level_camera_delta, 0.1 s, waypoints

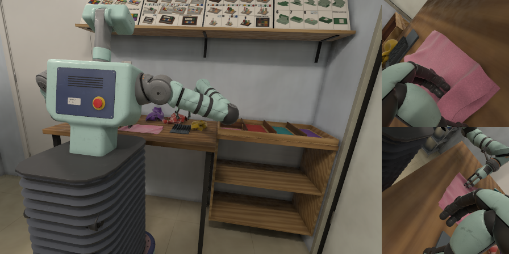R -30 237 1047, 0 100 0, -99 0 15, 44, tips 12 11 104, 18 67 105, 3 68 105. L -410 345 1176, 0 100 0, -99 0 17, 50, tips 13 -8 104, 18 -71 105, 3 -70 105. Base. Camera 1158, 2 27 96, 100 -6 0

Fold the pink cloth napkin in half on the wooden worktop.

R499500500500500499500t500501500i500500500m500501500 L500502499500500500494t500494500i500503500m500502500 B501500500
